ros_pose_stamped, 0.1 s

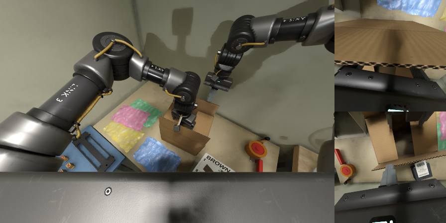R 494 -218 348, -23 12 -97, 46 89 0, 0. L 413 -85 239, 11 -8 -99, 61 80 0, 100. Base. Head 0 56. Camera 121 0 783, 56 0 -83, 0 -100 0
right_pose: {position: {x: 0.4939, y: -0.2177, z: 0.3479}, orientation: {x: -0.234, y: -0.963, z: -0.030, w: 0.129}}
right_gripper: {position: 0.0000}
left_pose: {position: {x: 0.4130, y: -0.0845, z: 0.2389}, orientation: {x: 0.320, y: 0.945, z: -0.020, w: 0.064}}
left_gripper: {position: 0.1000}
base: {forward: 0.0000, left: 0.0000, turn_left: 0.000}
head: {pan: 0.001, tilt: 0.977}

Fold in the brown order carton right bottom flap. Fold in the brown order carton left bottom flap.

right_pose: {position: {x: 0.4921, y: -0.2218, z: 0.3377}, orientation: {x: -0.234, y: -0.963, z: -0.030, w: 0.129}}
left_pose: {position: {x: 0.4135, y: -0.0841, z: 0.2368}, orientation: {x: 0.320, y: 0.945, z: -0.020, w: 0.063}}
left_gripper: {position: 0.1002}
head: {pan: 0.004, tilt: 0.978}
